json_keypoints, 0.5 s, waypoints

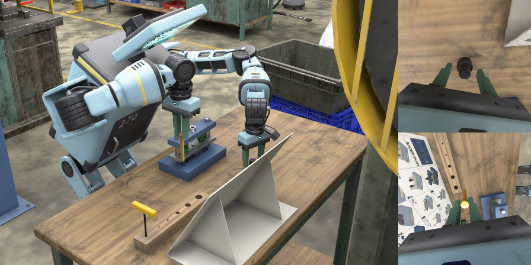R 472 -201 260, 0 0 -100, -100 6 0, 19. L 566 90 48, 0 0 -100, -34 -94 0, 58. Base. Camera 1266 -1248 940, -51 73 -46, 82 57 -1
{"right": {"points": [471.9, -200.9, 380.0, 491.3, -202.5, 260.0, 452.4, -200.2, 260.0]}, "left": {"points": [566.1, 90.0, 168.5, 553.1, 53.0, 48.5, 579.3, 126.5, 48.4]}, "base": [0.0, 0.0, 0.000]}

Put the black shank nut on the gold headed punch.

{"right": {"points": [442.9, -139.6, 386.6, 457.7, -140.5, 266.6, 428.3, -138.8, 266.6]}, "left": {"points": [566.2, 90.2, 147.9, 553.5, 53.1, 28.0, 579.6, 126.5, 27.8]}}
